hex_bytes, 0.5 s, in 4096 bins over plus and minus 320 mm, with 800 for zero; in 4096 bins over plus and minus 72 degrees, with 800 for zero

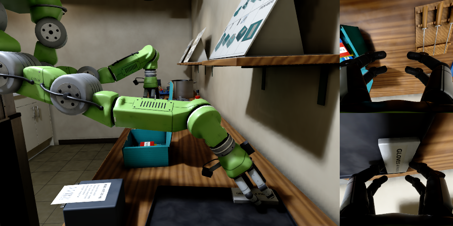R 224 328 534, 61 79 4, 7 -10 99, 52, tips 18 -32 147, 18 35 146, -18 29 147, -18 -30 147. L -96 205 1129, 0 100 0, 15 0 99, 39, tips 19 28 130, 18 -28 131, -18 -28 131, -18 27 131. Base. Camera 361, -1 21 98, 100 3 0

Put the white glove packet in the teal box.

8018918148008008009F18008008008008008008008088028008008008007FD7FF800800800AF8800800800800800800800800800800800800800800800
